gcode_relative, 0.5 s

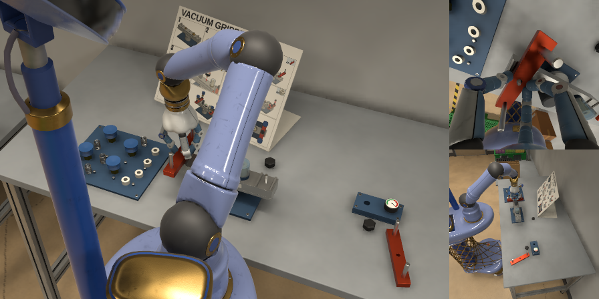R 470 89 118, -2 -9 -100, -26 -96 9, 20, tips 0 -29 146, 5 10 141, -7 10 141. Base. Camera -602 -137 1145, 73 9 -68, 13 -99 1

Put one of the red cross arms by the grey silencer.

G91 G1 X0.5 Y0.6 Z-3.8 A0.0 B0.0 C0.0 S4.4
